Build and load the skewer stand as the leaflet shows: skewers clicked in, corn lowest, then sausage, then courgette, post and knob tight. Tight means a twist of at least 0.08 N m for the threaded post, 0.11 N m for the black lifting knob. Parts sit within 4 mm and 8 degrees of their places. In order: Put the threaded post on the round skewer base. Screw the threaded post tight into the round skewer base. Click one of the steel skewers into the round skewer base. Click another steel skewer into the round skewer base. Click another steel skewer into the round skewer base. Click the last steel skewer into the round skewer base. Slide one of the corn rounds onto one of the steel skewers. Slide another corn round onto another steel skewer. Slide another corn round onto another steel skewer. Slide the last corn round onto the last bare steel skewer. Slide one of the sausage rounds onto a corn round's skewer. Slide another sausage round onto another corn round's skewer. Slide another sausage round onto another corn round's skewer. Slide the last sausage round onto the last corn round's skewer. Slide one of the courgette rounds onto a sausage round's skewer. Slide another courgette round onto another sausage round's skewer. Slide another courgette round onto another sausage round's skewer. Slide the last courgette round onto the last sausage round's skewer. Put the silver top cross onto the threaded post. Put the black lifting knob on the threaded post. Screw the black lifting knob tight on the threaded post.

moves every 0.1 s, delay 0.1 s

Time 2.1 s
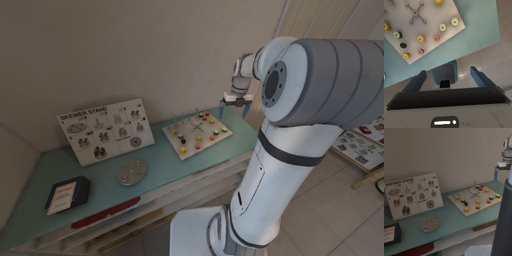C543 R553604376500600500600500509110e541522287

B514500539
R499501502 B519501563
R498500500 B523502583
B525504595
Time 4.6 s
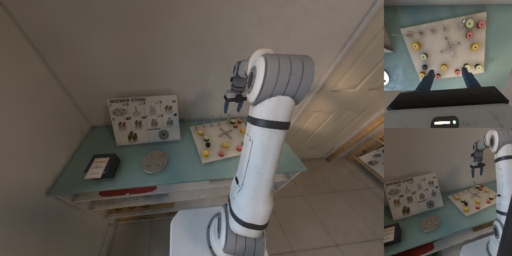C543 R562616404500600499598500519063e546533316

R515523552
R515522549501498500500
R514521545
R511521534
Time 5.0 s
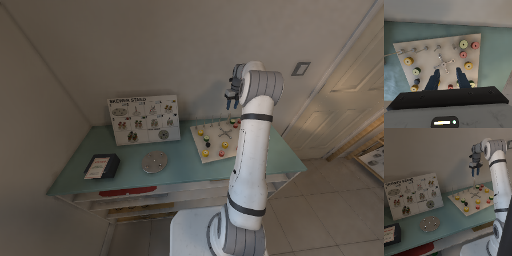C543 R569626427499600500597501524040e552552339

R507520523
R503516511
R501512505
R500507501
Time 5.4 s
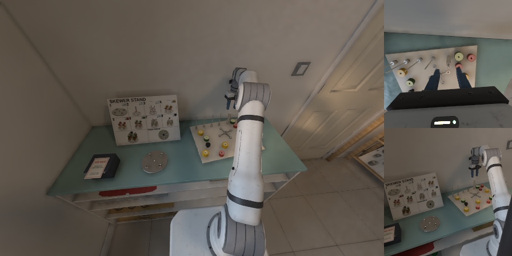C543 R571634435499600500597501524040e554560345

hold
hold
hold
hold
R501508500500500500488
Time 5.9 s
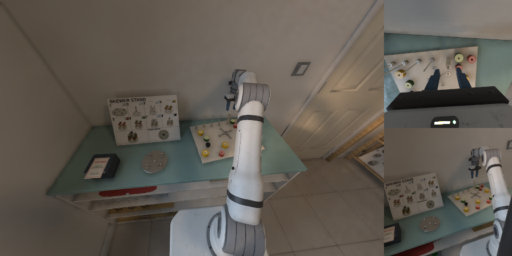C543 R571635435500600500597500524040e554560346

R501518499
R501530499
R501534500500500499500
R500534499
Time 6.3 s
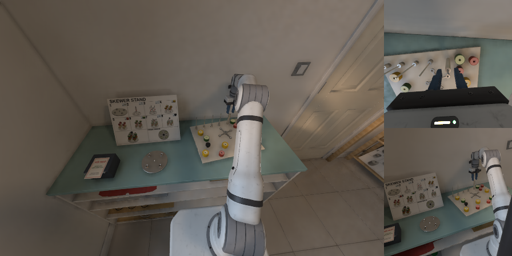C543 R572644435500600500597500524028e554561347

R500528500
R500519500
R500512500
R500507499
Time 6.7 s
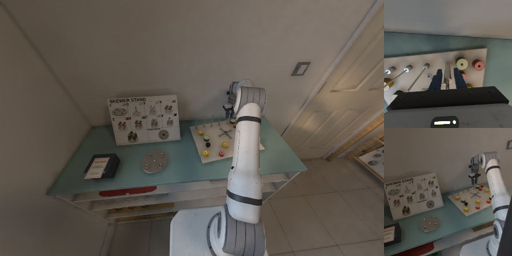C543 R572654435500600500597500524028e554565349

hold
hold
R500499500500500500472
hold
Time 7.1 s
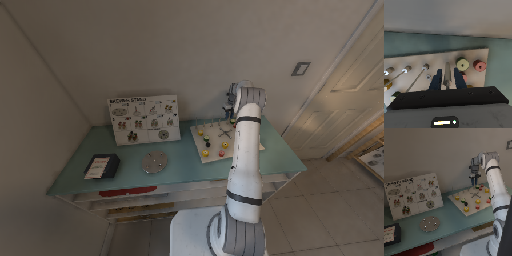C543 R572655435500600500597500524027e554565349

R500500500
hold
hold
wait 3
R500491500
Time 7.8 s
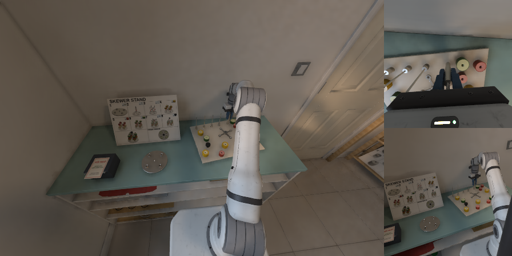C543 R572655435500600500597500524015e554565349

R499481499
R495467497500498500500
R489462492500495500500
R476467483500491500500
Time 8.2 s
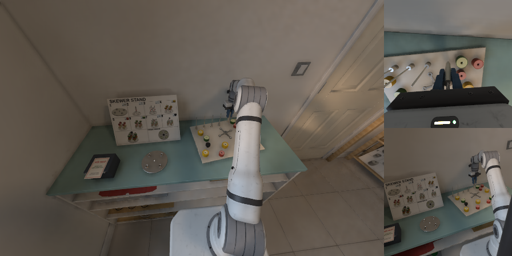C543 R571646434500600500597500525015e553560346

R464479474500488500500
R455490469500484500500
R452496468500481500500
R452500468499480500500
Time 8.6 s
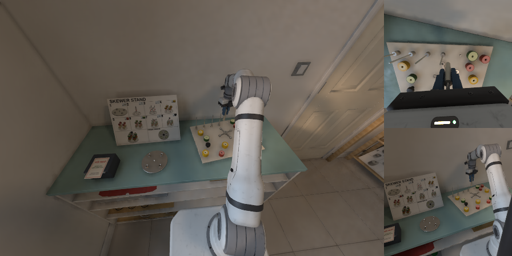C543 R556639424501600501590499543015e544547336

R453500469499480500500
R455500471499480501500
R456500473500480501500
R458500473500480500500
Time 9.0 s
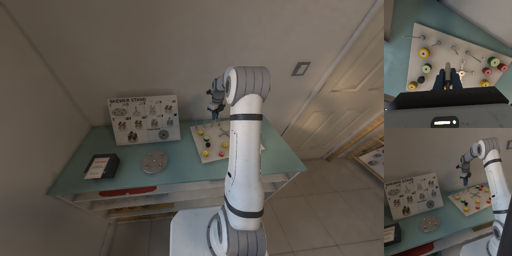C543 R537639412500600500575500567015e536540327

R458499473500480500500
R459499473499480500500
R460500474499480501500
R460501473500480501500
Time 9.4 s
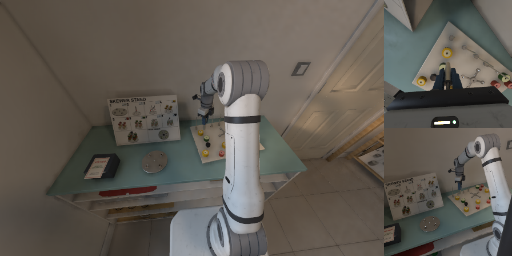C543 R520639401501600500553500585015e530535320

R460501472500480500500
R459500472500480500500
R458500472499480500500
R457500471499480501500
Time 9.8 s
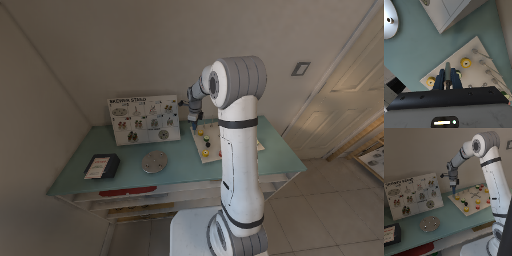C543 R504640390501600500527500596015e524532313

R456500469500480501500
R454499468500481500500
R452499468500481500500
R451500468500482500500
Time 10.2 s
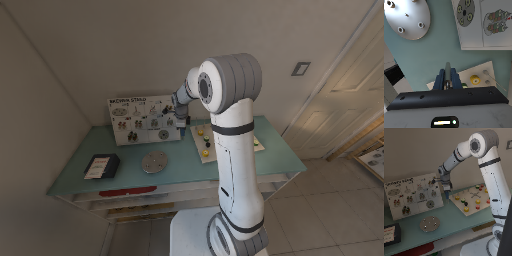C543 R486640378501600500500500600015e517530307

R451501467500483501500
R451501467499488501500
R451501467499492501500
R452504469
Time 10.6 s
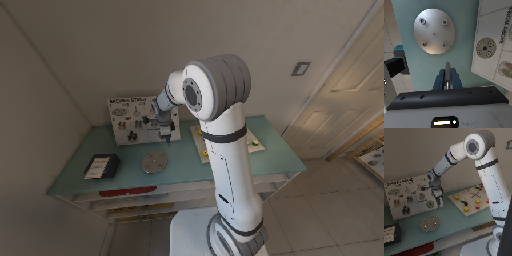C543 R468640366500600500480500598015e512530303

R456508472
R468514479500500500500
R480517487
R491517494
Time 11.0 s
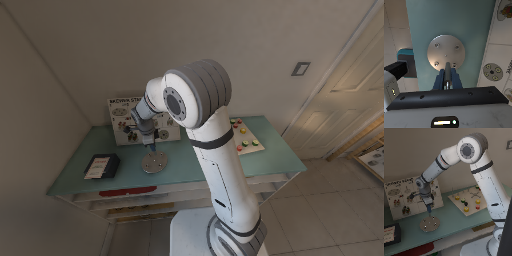C543 R450645354501600500477500597015e503532301

R497514498
hold
R500502500
hold
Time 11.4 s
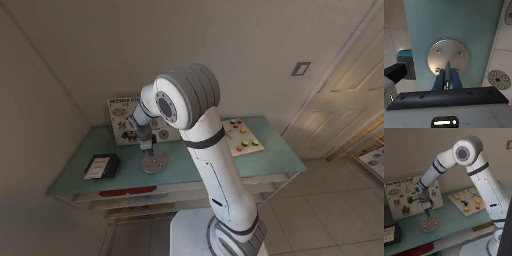C543 R449649353500600500477500597015e501533302

hold
R500500500
R500502500
R500504500
R500506500
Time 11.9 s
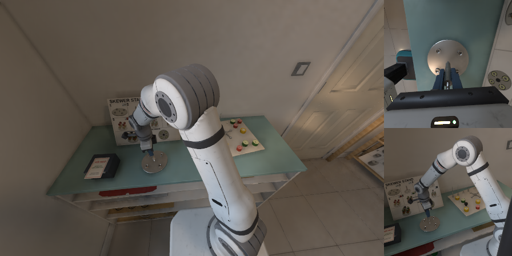C543 R448650354500600500477500597015e501534302

R500506500
R500506500
R500506500
R500506500
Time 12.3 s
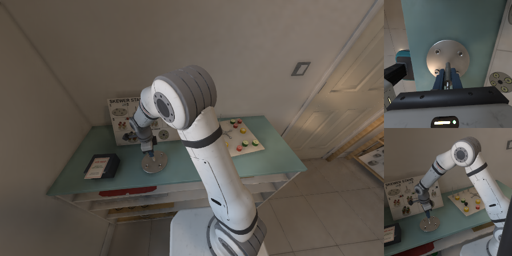C543 R448653354500600500477500597015e500534303

R500506500
R499505500
R499505500
R500499500
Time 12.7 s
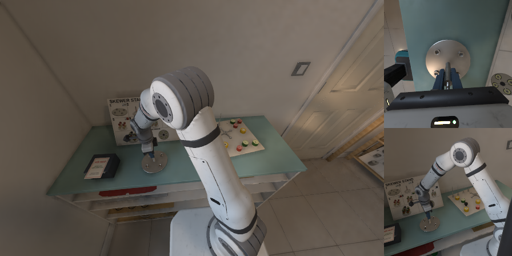C543 R448655354500600500477500597015e499535304

hold
hold
hold
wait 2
R499500500500521500500
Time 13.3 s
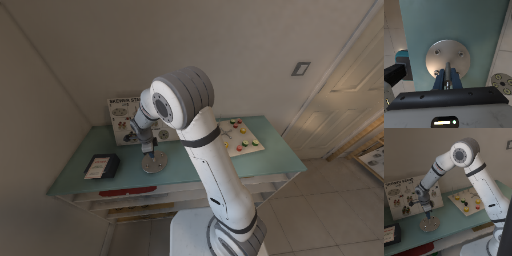C543 R449655354500600500477500597015e499535304

R499500500500542500500
R499500500500553500500
R499500500500554500500
R499500500500555500500
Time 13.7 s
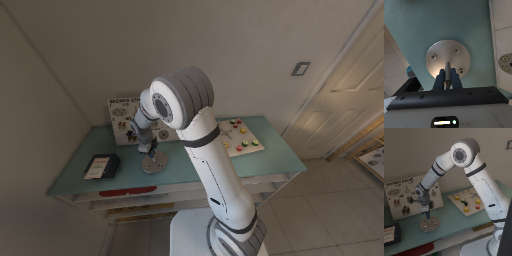C543 R448655353500600500531500595015e499535304

R499500500500555500500
R499500500500555500500
R499500500500555500500
R499500500500555500500
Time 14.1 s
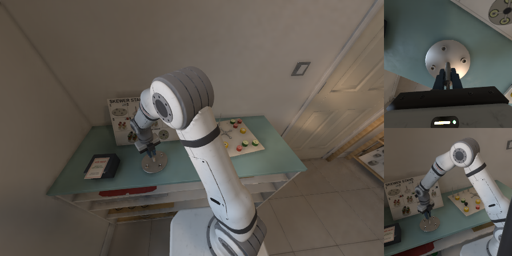C543 R448655353500600500588500547015e499535304

R499500500500554500500
R499500500500554500500
R499500500500555500500
R499500500500555500500
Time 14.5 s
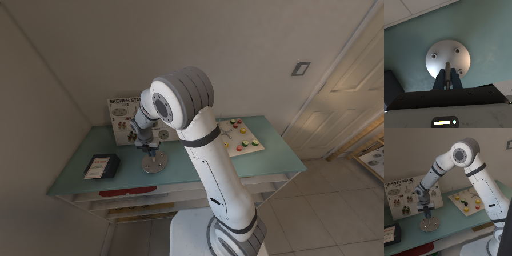C543 R448655353500600500596500473015e499535304

R499500500500555500500
R499500500500554499500
R499500500500554499500
R500500500500555499500
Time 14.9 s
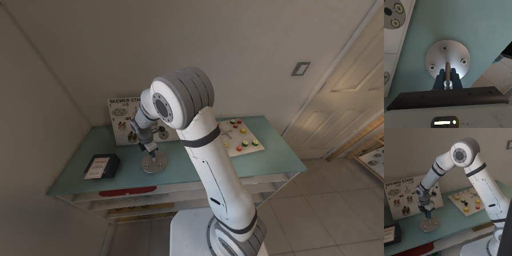C543 R448655353500600500552500414015e499535304

R500500500500555499500
R499500500500555499500
R499500500500551499500
R499498500500533499500
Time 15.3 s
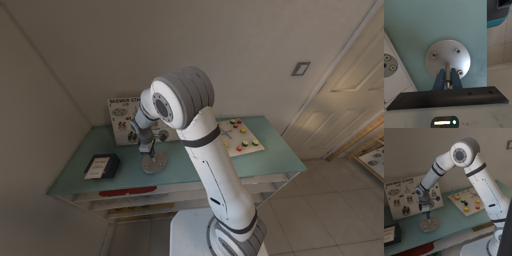C543 R448655354500600500487500401015e499535304

R500497500
R500497500500502500500
hold
hold
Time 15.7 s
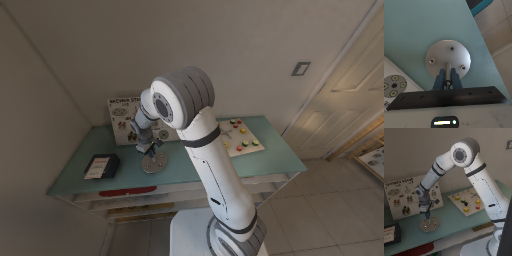C543 R448655353500600500459500409015e499535304

R499499500500500500514
R499500500500496500509
R499501499500478499500
R500501499500458499500
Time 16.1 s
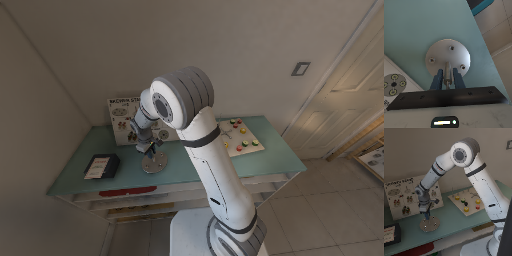C543 R448655354500600500469500405024e499535304

R500501500500446500500
R501500500499443500500
R501500500499443500500
R500500500500443500500
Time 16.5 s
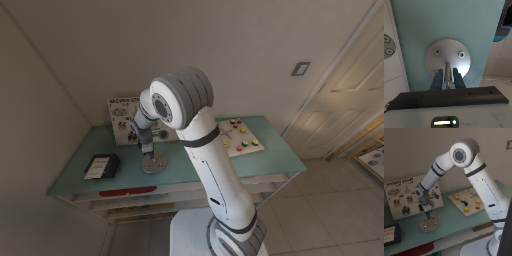C543 R448655353500600500544500410024e499536304

R500500499500443500500
R500500499500443500500
R500500500500443500500
R500500500500443500500
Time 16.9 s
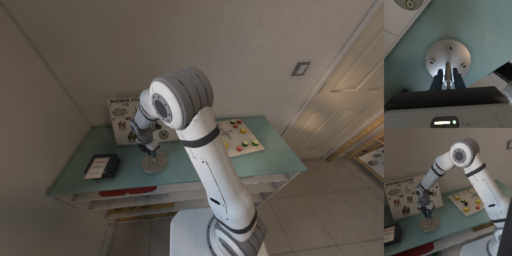C543 R448655353500600500595500469024e499535304

R500500500500443500500
R500500500499443500500
R501500500499443500500
R500500500500443500500
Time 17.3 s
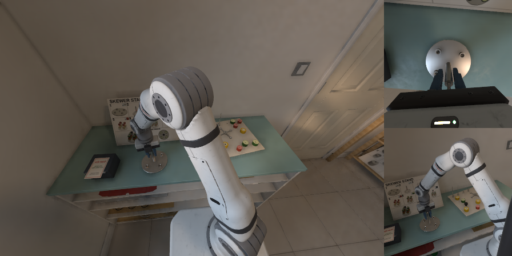C543 R448655353500600500589500546024e498536305

R500499500500443500500
R500499500500443500500
R500500500500443500500
R500500500500443500500
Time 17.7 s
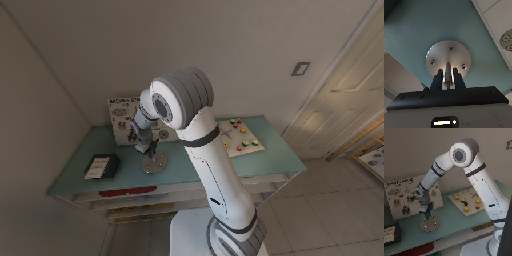C543 R448655353500600500538500592024e499536304

R500500500500443500500
R500500500500443500500
R500500500500443500500
R500500499500443500500
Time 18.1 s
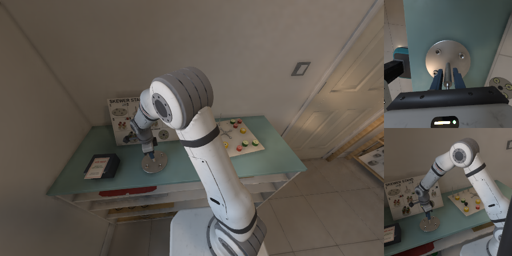C543 R448655354500600500452500588024e498536304

R500500500500443500500
R500500500500443500500
R500499500500443500500
R500499500500443500500
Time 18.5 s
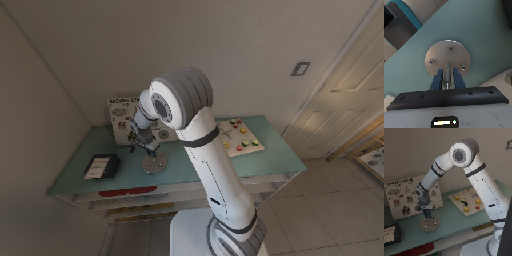C543 R448655354500600500407500536024e498536304

R500499500500443500500
R500500500500446500486
R500500500500464500500
hold
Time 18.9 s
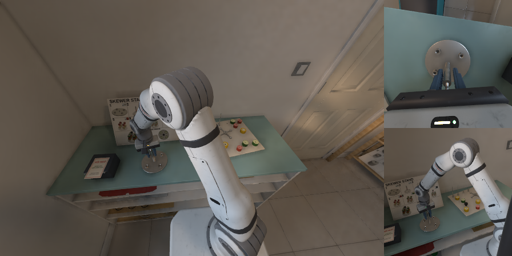C543 R448655354501600500408501462024e498536304

R500500500500497500500
R499500499500503500500
R499500499500522500500
R499500499500543500494
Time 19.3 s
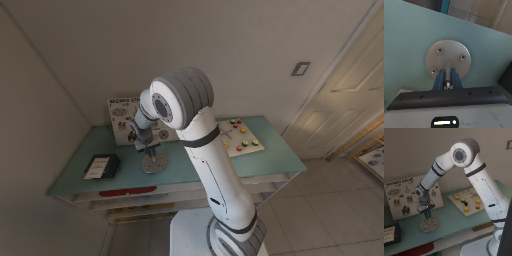C543 R448655354500600500406500466016e498535304

R499500499500556500500
R499500499500558500500
R499500499500558500500
R499500499500558500500
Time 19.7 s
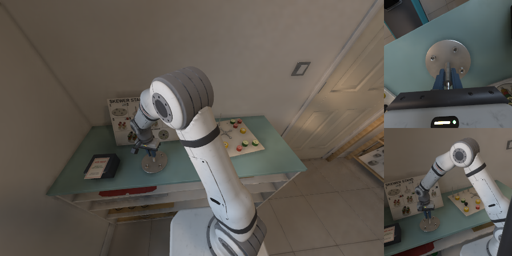C543 R448655354500600500409500541016e498535304

R499500499500559500500
R499500499500559500500
R499500499500559500500
R498500499500558500500
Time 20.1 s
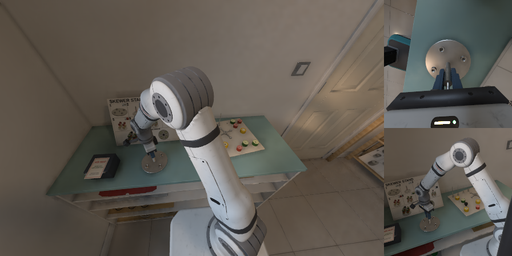C543 R448655353500600500457500590016e498535304

R499500500500558500500
R499500500500559500500
R499500500500559500500
R499500500500558500500
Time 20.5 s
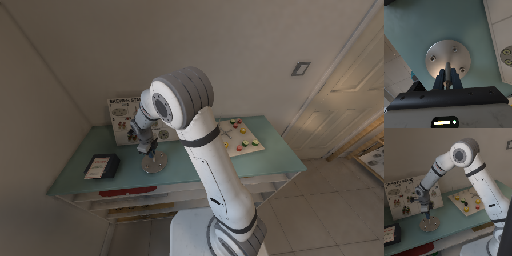C543 R448655353500600500544500590016e499535305

R499500500500558500500
R499500500500558500500
R499500500500559500500
R499500500500559500500
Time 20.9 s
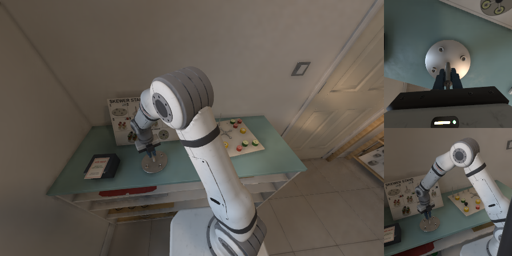C543 R448655353500600500595500531016e499535304

R499500500500558500500
R499500500500558500500
R499500500500558500500
R499500500500558500500
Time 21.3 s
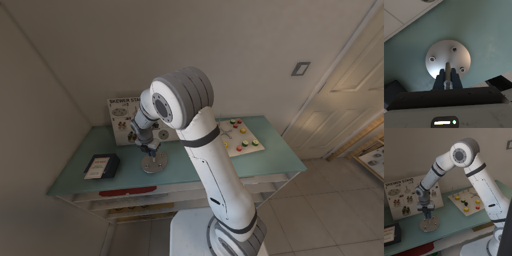C543 R448655353500600500589500453016e499535304

R499500500500558500500
R499500500500559500500
R499500500500559500500
R499500500500558500500
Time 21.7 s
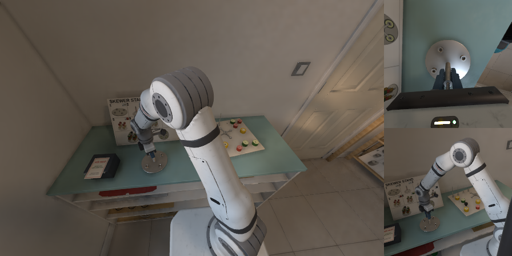C543 R448655353500600500528500404016e498535304

R499500500500558500500
R499500500500555500500
R499500500500537500500
hold
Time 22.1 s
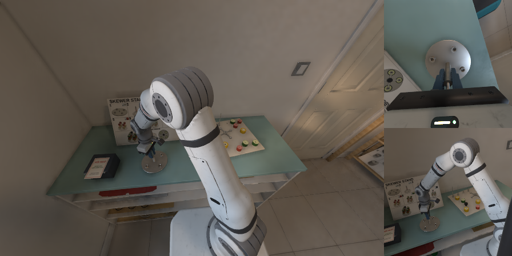C543 R448655354500600500463500407016e498536304

hold
hold
R499500500500500500514
R499500500500497500508
R499500500500478500500
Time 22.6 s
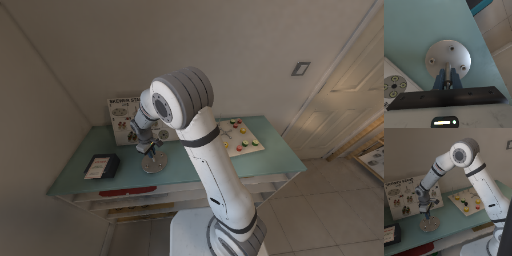C543 R448655354500600500460500408023e498536304

R500500500500458500500
R501500500500446500500
R500500500500443500500
R500500500500443500500
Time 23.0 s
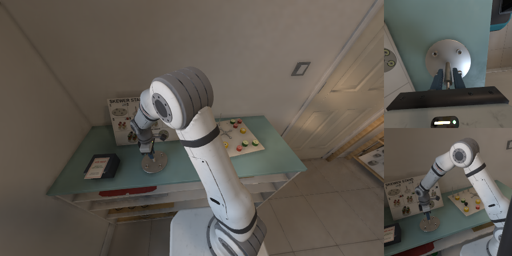C543 R448655354500600500525500403024e498536304

R500500499500443500500
R500500499499443500500
R500499500500442499500
R500500501500443500500
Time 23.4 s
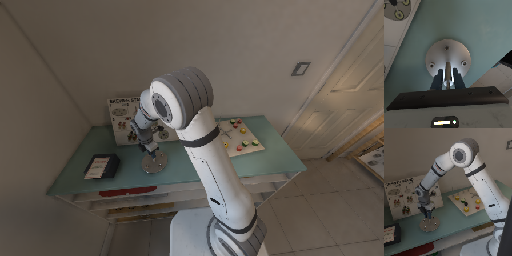C543 R448655353500600500587500450024e498536305

R500500500500443500500
R500500500500443500500
R500500500500443500500
R500500499500443500500
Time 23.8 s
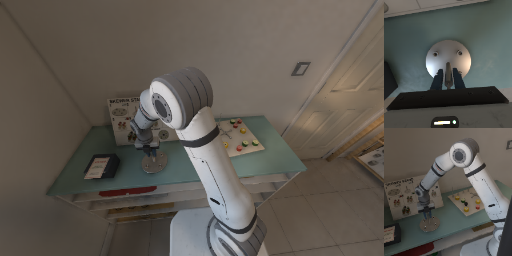C543 R448655353500600500596500528024e498536305

R501500499500443500500
R500499500500443500500
R500499500500443500500
R500500500500443500500
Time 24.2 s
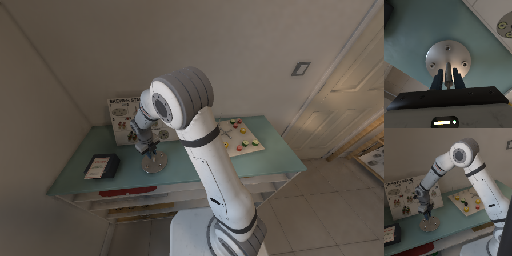C543 R448655353500600500547500588024e499536304

R500500500500443499500
R500500500500443499500
R500500500500442500500
R500500500500442500500
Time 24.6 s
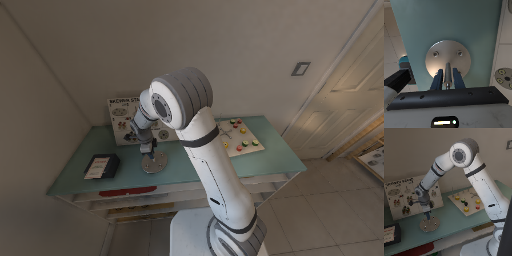C543 R448655353501600500480500598024e498536305

R500500500500443500500
R500500500500443500500
R500500500500443500500
R500499500500443500500
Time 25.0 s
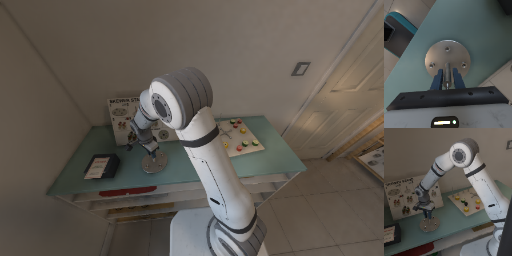C543 R448655354500600500411500545024e498536305

R500499500500443500500
R500500500499443500500
R501500500499447500487
R500500500500465500500
